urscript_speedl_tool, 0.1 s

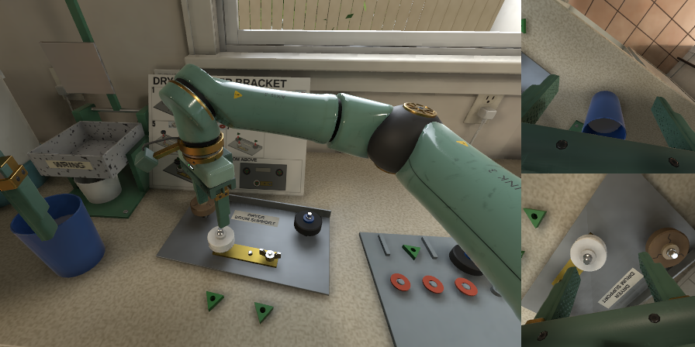R -92 323 331, 0 100 0, -62 0 78, 70. L -292 201 159, 0 100 0, -95 0 -31, 110. Base. Head -18 36. Camera 1326, 0 59 81, 100 0 0

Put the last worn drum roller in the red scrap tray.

speedl(in_tool([-0.027, 0.142, -0.008, 0.00, 0.00, 0.00]), a=5) # right
rq_move(93) # right
speedl(in_tool([0.000, 0.000, 0.000, 0.00, 0.00, 0.00]), a=5) # left
rq_move(0) # left
set_base([0.000, 0.000, 0.00])
set_head([0.00, 0.00])
